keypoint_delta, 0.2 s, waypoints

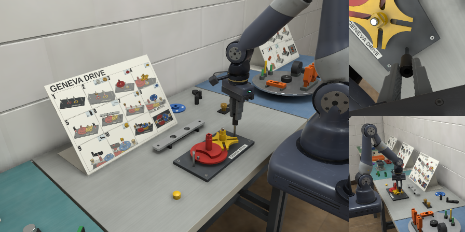R 192 453 869, 0 100 1, -47 -1 88, 19. Base. Camera 1406, -2 46 89, 100 4 0

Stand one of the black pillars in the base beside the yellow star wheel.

R500514500490500516508501483 B500500500
